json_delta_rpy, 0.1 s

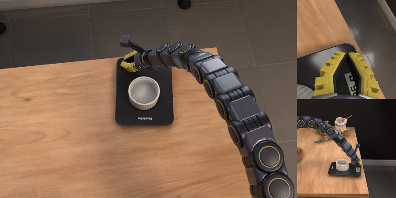R 580 195 37, 35 56 -75, 86 -52 1, 0. Camera 67 256 1015, 37 -10 -93, -14 -99 5

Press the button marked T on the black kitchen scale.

{"arm": {"position": {"x": 0.3, "y": -0.3, "z": -1.2}}}
